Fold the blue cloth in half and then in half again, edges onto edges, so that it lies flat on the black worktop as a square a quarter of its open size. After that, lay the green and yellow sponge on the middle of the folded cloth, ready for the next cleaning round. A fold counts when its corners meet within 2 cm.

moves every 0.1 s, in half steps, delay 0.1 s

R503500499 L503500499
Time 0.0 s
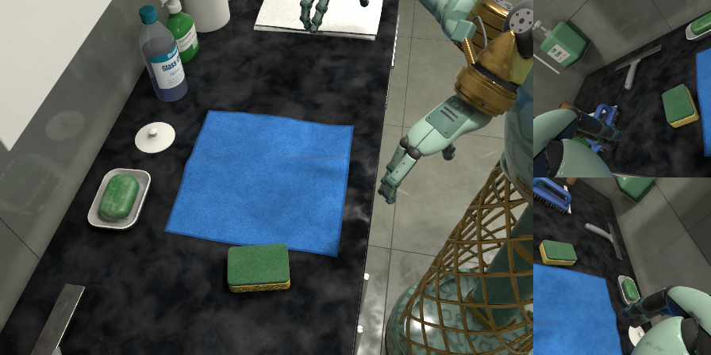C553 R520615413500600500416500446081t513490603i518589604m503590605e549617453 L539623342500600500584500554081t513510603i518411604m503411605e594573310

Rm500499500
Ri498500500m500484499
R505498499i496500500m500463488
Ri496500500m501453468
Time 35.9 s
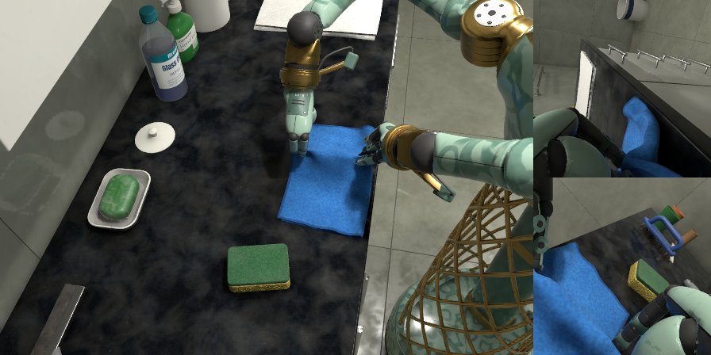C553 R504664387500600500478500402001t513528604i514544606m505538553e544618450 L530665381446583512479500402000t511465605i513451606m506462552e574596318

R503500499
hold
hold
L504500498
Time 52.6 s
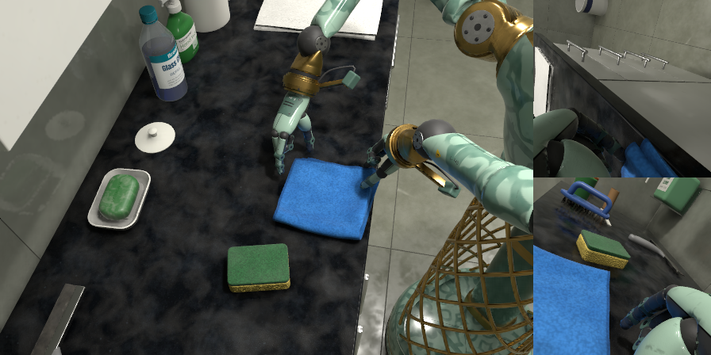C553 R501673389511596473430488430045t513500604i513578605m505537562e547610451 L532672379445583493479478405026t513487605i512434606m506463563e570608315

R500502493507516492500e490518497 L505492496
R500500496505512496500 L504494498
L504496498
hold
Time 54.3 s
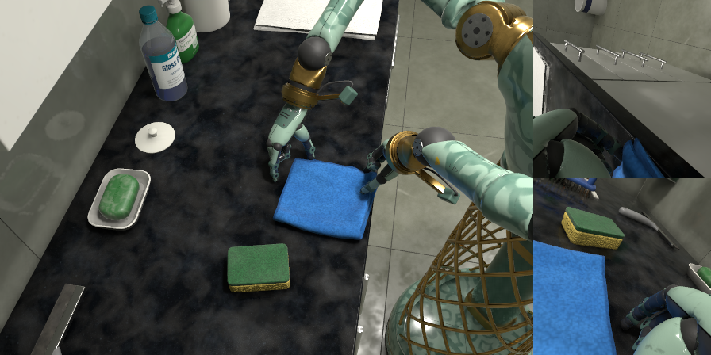C553 R499676388514597478421498439046t515498604i513578605m505537562e544613450 L532675378444583493479478405026t513487605i512435606m506463563e570610314

R495502501t496503500
R492502502t495504501
R492502502t495505501e496516500 Li501500499
R495502501t494505501e499516502
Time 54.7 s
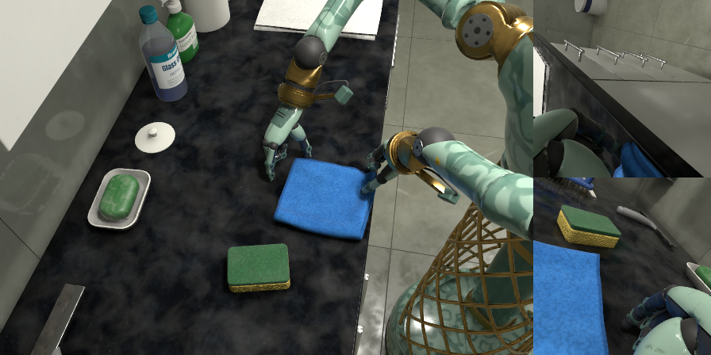C553 R498676388514597478421498439046t516498604i513578605m505537562e544614450 L532675378445583493479478405026t513487605i513435606m506463563e570610315

R497502501t494505500
Rt494505500 Li500499500
hold
Rt494504500
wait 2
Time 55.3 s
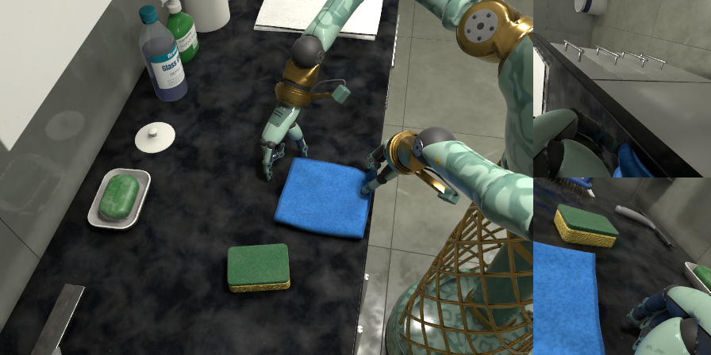C553 R497676388514597478421498439044t513501605i513578605m505537562e544616450 L532675378445583493479478405026t513487605i513434605m506463563e570610315

Li500500501
Rt495503499 L501500498
hold
Li499500500
Rt497502500 L503502499
hold
R503500499 L503492499
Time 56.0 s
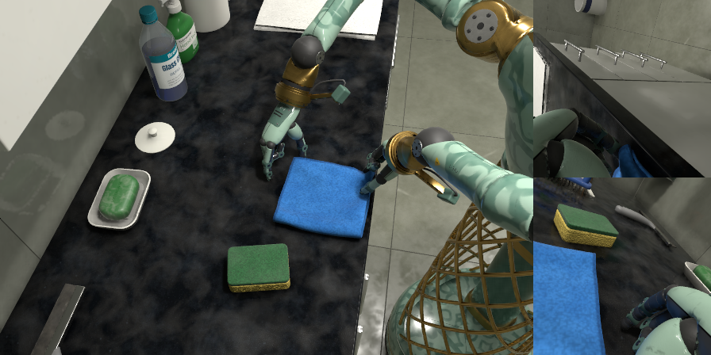C553 R497676388514597478421498439043t512502604i513578605m505537562e544616450 L532675378445583493479478405026t513487605i512434605m506463563e570610315

R503494499 L503478499i501499500
R503488499t498502500 L503460499
R504480498t500501500 L505442499i501500500
R505474499t503498501 L513434482504494498500
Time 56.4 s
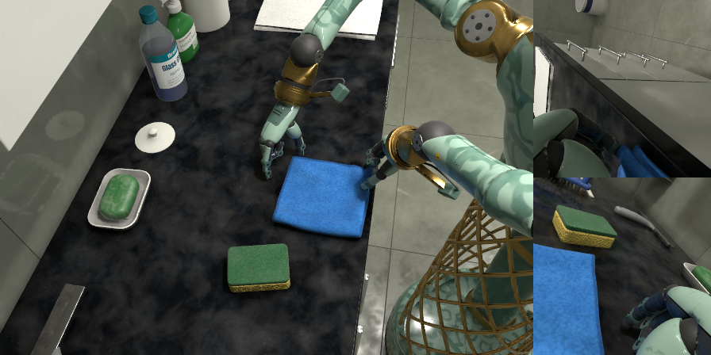C553 R496675389514597478421498439041t509503604i513578605m505537562e544615450 L531670378445583493479478405026t513487605i513434605m506463563e571607314

R507470500499496502500 L519436456508482491500
R506472501500490504500 L522444432511474485500e527480435
R504480505500480507500t501499500 L524454415513468482500e536488423
R501484510498472511500 L525462406515464479500e544490424
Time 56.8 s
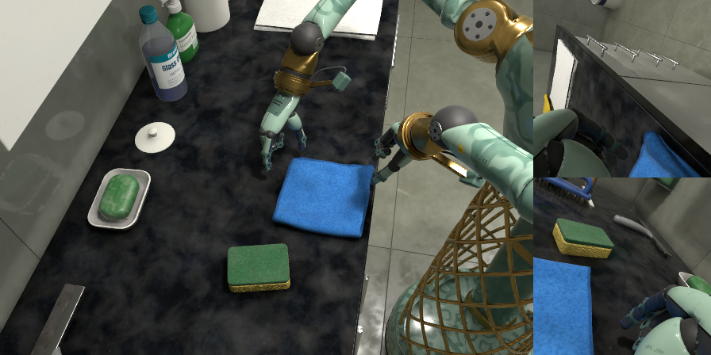C553 R497670389513597478423496436043t512501605i513578605m505537562e546613451 L534657369451586491489483402026t513487605i513434605m506463563e576600304

R503484515495466513500 L525464406515462479500e550496427
R503486518496464514500 L526464408513462478500
R503486518497466512500 L527466407513462478500
R503488515497468512500 L525468413512466479500
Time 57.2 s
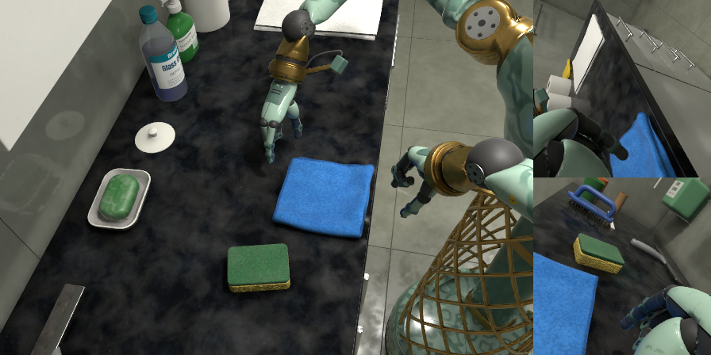C553 R496666392510597479441488420044t512501605i513578605m505537562e547613452 L540648349467594490514494401026t513487605i513434605m506463563e588598287

R503490511498474511500 L521472424510470483500
R505492507499480509500 L517478440508478486500
R503494506499486506500 L512486460505484491500
R502496504501492503500 L508494479503492495500
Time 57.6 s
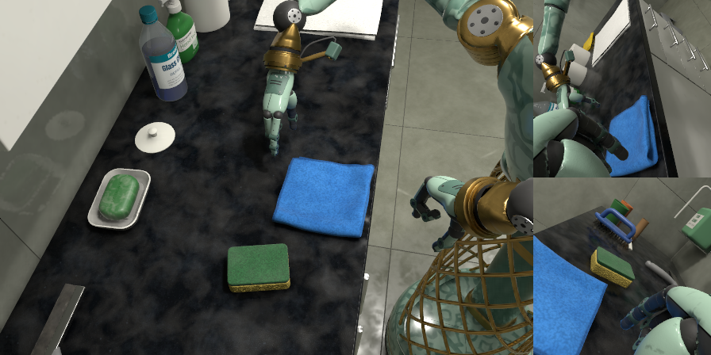C553 R496664395507597479459483410044t512501605i513578605m505537562e547614452 L545642333482598493535500406026t513487605i513434605m506463563e600598278

R503500502500496500500
L504500498500498500500
L503500499
hold
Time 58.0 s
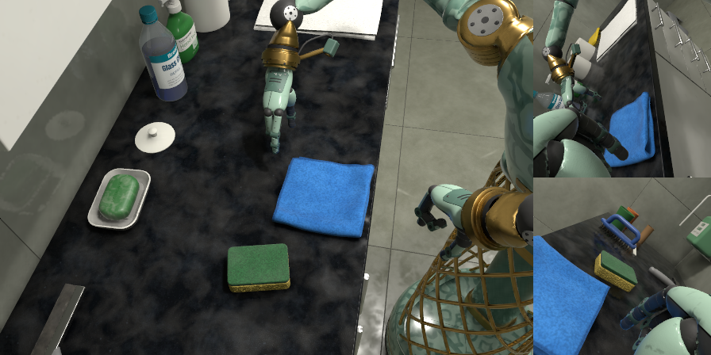C553 R496664395507597478462482409044t512501605i513578605m505537562e547614452 L545641330484599494538500408026t513487605i513434605m506463563e602598277

R504500500502500501500 L500504504499504502500
R506502501503500499500 L494510515500508504500
R507506500504500498500 L484520532499512509500e467516513
R509508501505500496500 L475530550499520513500
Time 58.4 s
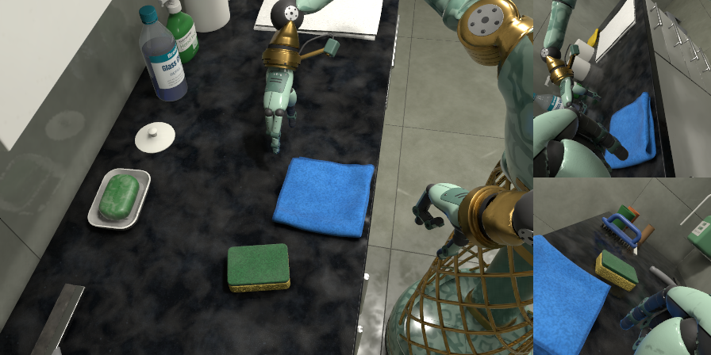C553 R497664396507598479462483409044t512501605i513578605m505537562e547614452 L544642332482598494536500407026t513487605i513434605m506463563e600598277

R512510503507500495500 L468536562499526518500
R514512504509500493500 L464540569500528521500
R515512502509500493500 L463542571499528522500
R513512501507500492500 L463544571499530522500
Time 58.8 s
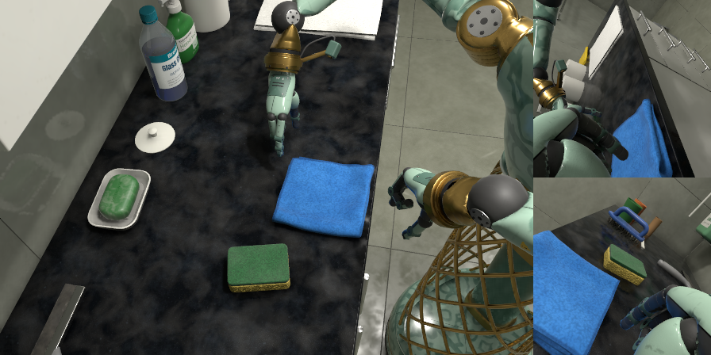C553 R498666396511598484462489408044t512501605i513578605m505537562e547614452 L537650345470595497519503402026t513487605i513434605m506463563e589602284

R513512501507500492500 L461544570500530523500e445550551
R515512502509500493500 L460542572500530523500e450558554
R516512500509498493500 L461542570499530522500
R513512501507498492500 L465544568499528522500
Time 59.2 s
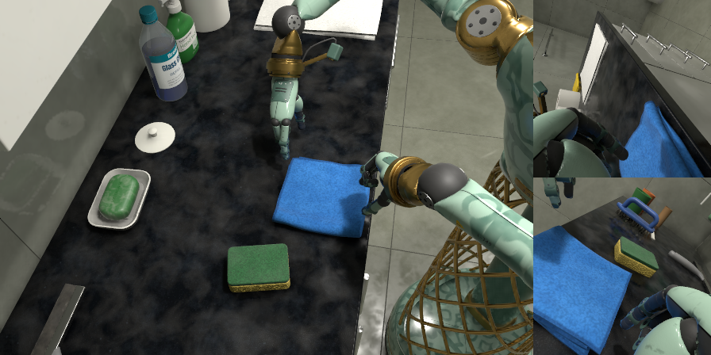C553 R501669397516598490461497408044t512501605i513578605m505537562e546614451 L527659361456589504496503400026t513487605i513434605m506463563e578611294

R511512502506500494500 L473544554499522518500
R509514501 L484544532500514512500
R506514497 L494540515500508507500
R505514496 L502532504
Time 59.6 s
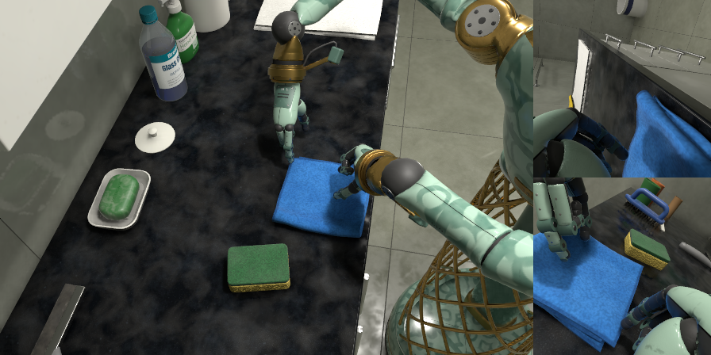C553 R503672398520598494462502408044t512501605i513578605m505537562e545615451 L519668372446584511480500402026t513487605i513434605m506463563e572621305

R504514498 L505526499
R503514499 L505524499
R504512500 L504520500
hold
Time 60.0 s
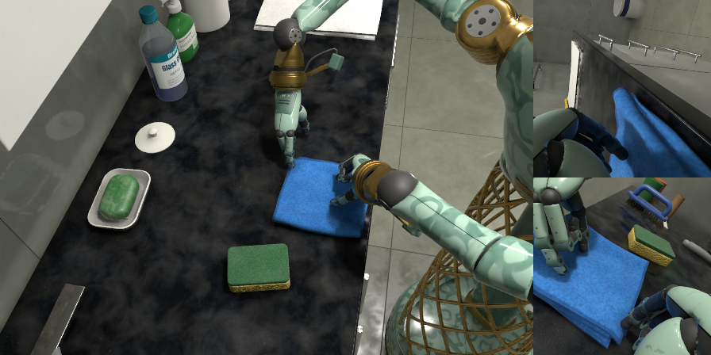C553 R503675397520598494462502408044t512501605i513578605m505537562e544616451 L519675373445583512478500402026t513487605i513434605m506463563e572626306

R502504501
hold
Lt502499500
Lt503499500
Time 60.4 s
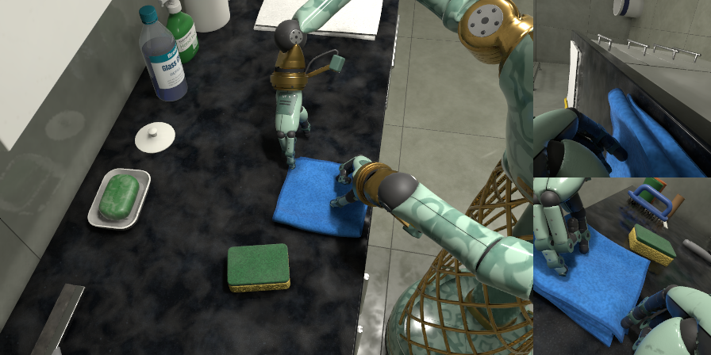C553 R503676397520598493462502408044t512501605i513578605m505537562e544616450 L519675373445583512478500402026t511487605i512435605m506463563e572626307

R502502504
R502502508
R504502509 Lt503499500
R504502509
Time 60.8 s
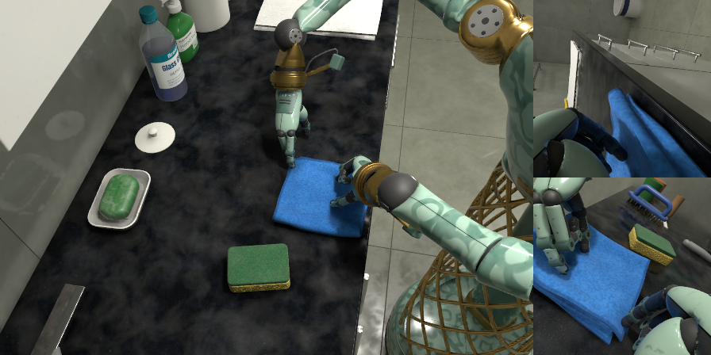C553 R503676398520598493462502408045t512501605i513580605m505537562e544616450 L519675373445583512478500402026t511487604i512434605m506463563e572626307

R504502509 Lt504499500
R504502509i499497501 L503506499
R504502509
R503502506i499495501 Lt504499500
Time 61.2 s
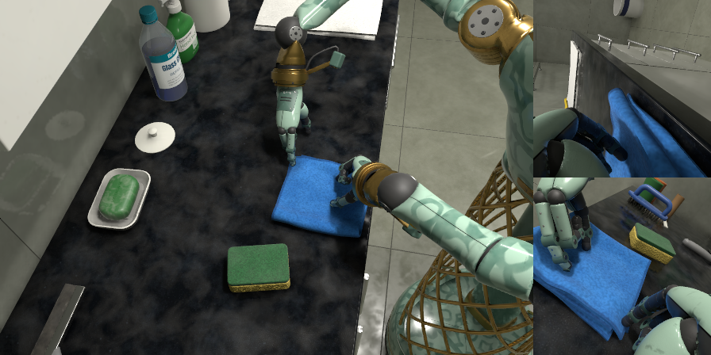C553 R504676400520598493462502408045t512501605i513581605m505537562e545616451 L519675373445583512478500402026t512487604i512434605m506463563e572626307

hold
R502502504i499494501 Lt505499500
hold
Ri499494500 Li502500500
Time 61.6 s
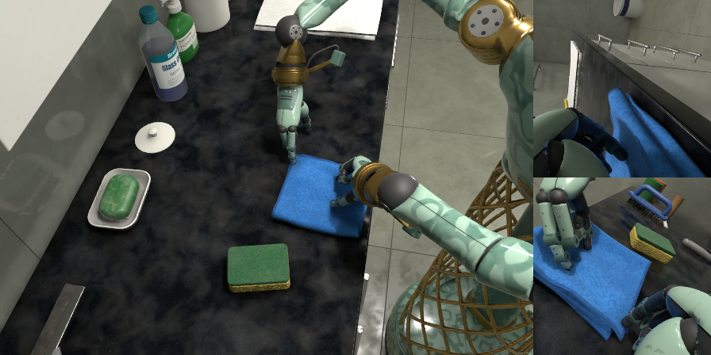C553 R504676400520598493462501408045t513501605i513580606m505537562e546615451 L519675373445583512478500402026t512487604i512434605m506463563e572626307

hold
L502496501t505508500i502490500
L502478501498498499500t505519500i502479500
L496470507497492501500t505529497i503471496e495478509
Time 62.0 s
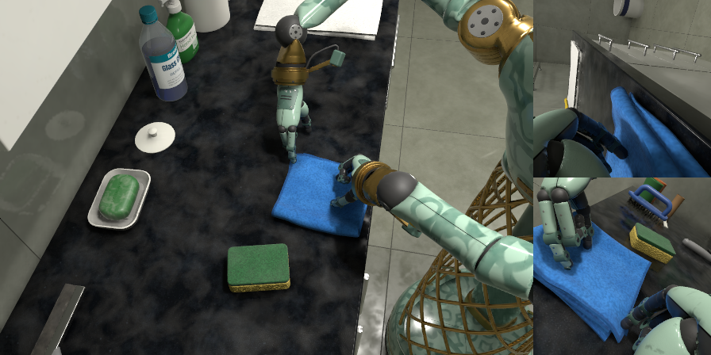C553 R504676400520598493462501407044t513501605i513577605m505537562e546615451 L519674373445583512478500402031t514490604i514430606m506463563e572626307

L489476515494484506500t501522496i501481495e493470519
R504502500 L482486522492480509500t497508498i499496498
L480494526491478511500t496499500i498502500
Ri500498501 L480498526493478512500t496497501
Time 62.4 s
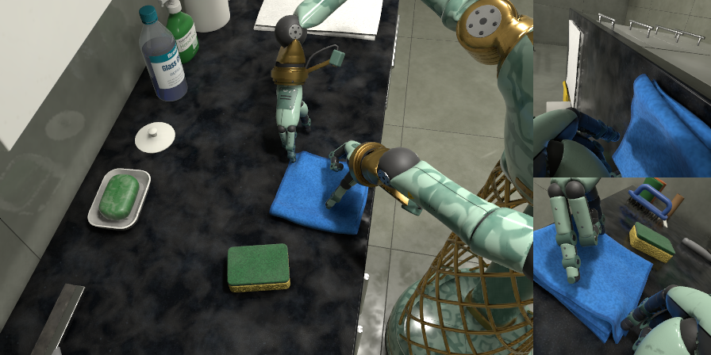C553 R503676401520598493462502408043t513501605i512577605m505537562e546615451 L515670377441581501490494401064t516513602i514411604m506463563e570619311

L482500522494480510500i499499500e494494545
Ri500499500 L488506516496484507500e495520532
L496514507498490503500e497528512
L503512499e499526506
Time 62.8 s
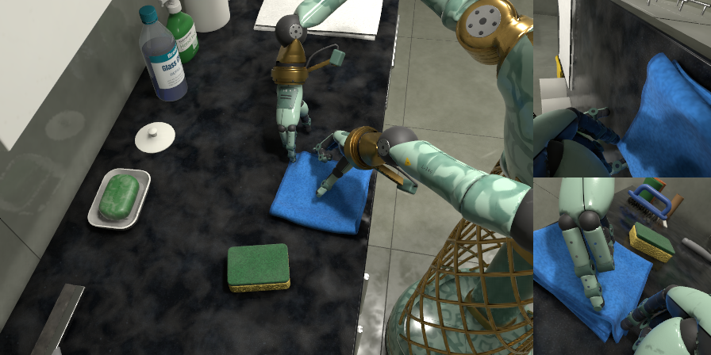C553 R503676401520598493462501408044t512501605i512577605m505537562e546615451 L511671381437577490504490401061t512511603i513412604m506463563e569617320

Ri500499500 L505506499
L505502499
Ri501500500
hold
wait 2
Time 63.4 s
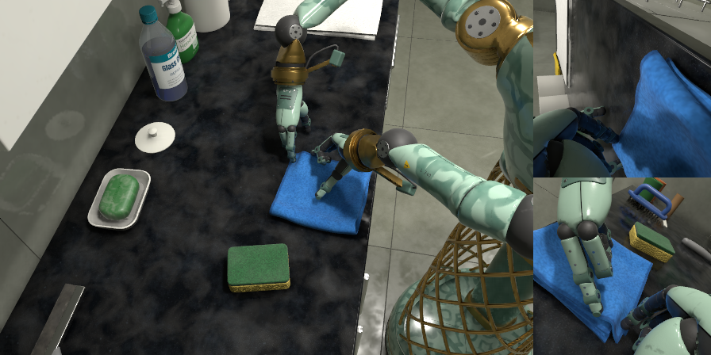C553 R503676401520598493462502408044t512501605i513577605m505537562e546615451 L510672381437577489505490401061t512511603i513411604m506463563e569620320

Ri500500501 L507498500
hold
hold
Ri500501500 L505500499
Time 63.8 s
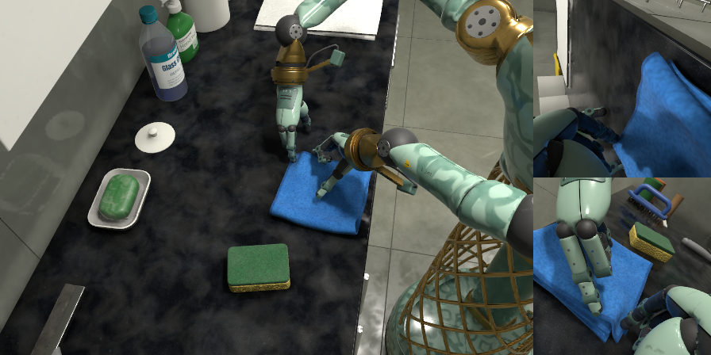C553 R504676401520598493462502408044t512501605i513577606m505537562e546615451 L511672381436576489505490401061t512511603i513411604m506463563e569619320

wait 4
Ri500501499
hold
L505500499
hold
hold
hold
